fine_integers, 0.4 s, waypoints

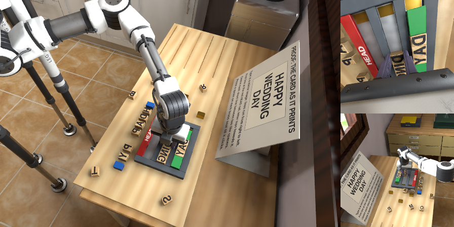R 735 168 44, -1 0 -100, 96 28 -1, 29. Base. Camera 897 -122 710, -28 49 -82, 81 58 7
73464,16819,4378,-18877,-25046,61,2886,0,0,0

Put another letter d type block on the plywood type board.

73214,16893,5982,-18924,-24953,-55,1886,-21,-9,0
